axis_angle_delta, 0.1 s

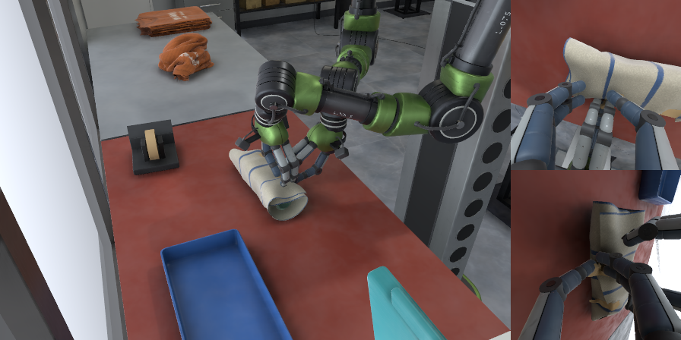R 396 39 50, 65 2 -76, 75 8 65, 3, tips 0 -7 144, 12 8 145, -12 18 146. L 439 56 80, -16 16 -97, 13 -98 -18, 30, tips 0 24 146, 12 -23 147, -12 -23 147. Base. Camera 752 764 635, -27 -77 -57, -93 36 -4

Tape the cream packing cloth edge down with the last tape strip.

right position: 0.0 0.1 -0.4; rotation: 0.42 0.19 -0.89 4.8; gripper: 0.8; thumb: 0.0 -0.5 0.1; index: 0.0 0.3 0.1; middle: 0.0 -0.3 0.0
left position: 0.1 0.0 0.0; rotation: 0.84 -0.50 0.23 0.1; gripper: 2.9; thumb: 0.0 0.0 0.0; index: 0.0 0.0 0.0; middle: 0.0 0.0 0.0
base: 0.0 0.0 0.0
